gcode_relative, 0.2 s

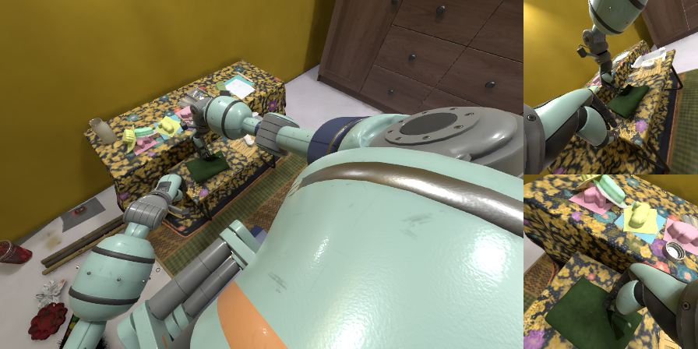R 630 -252 46, -45 18 -88, 89 3 -45, 0, tips 12 48 122, 21 44 123, 3 53 128, -12 47 122. L 508 -96 92, 19 -16 -97, -74 62 -25, 6, tips 15 -37 124, 21 -57 125, 4 -58 126, -12 -58 122. Camera 94 -47 677, 39 -41 -82, -71 -71 1

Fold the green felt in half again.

T1 G91 G1 X1.0 Y0.1 Z-1.1 A0.0 B0.4 C0.1 S0.0
T2 G91 G1 X0.2 Y-2.4 Z-1.0 A0.0 B0.0 C0.0 S5.6
